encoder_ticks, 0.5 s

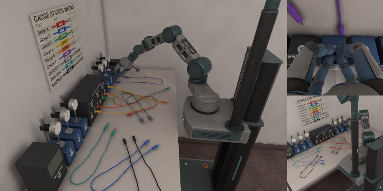R joints 78 -44 44 83 -25 16 -67, 660 -379 928, 67 4 -75, 49 73 47, 9, tips 0 -15 157, 14 0 157, 0 13 157, -14 0 157. Torso joints 590. Base. Camera 287 956 1566, 11 -85 -52, -99 -13 0
2938,1544,2552,2994,1765,2227,1284,9,0,-15,157,14,0,157,0,13,157,-14,0,157,590,0,0,2048

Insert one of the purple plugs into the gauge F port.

2946,1549,2566,2989,1734,2231,1251,14,0,-21,157,20,0,157,0,20,157,-20,0,157,590,0,0,2048
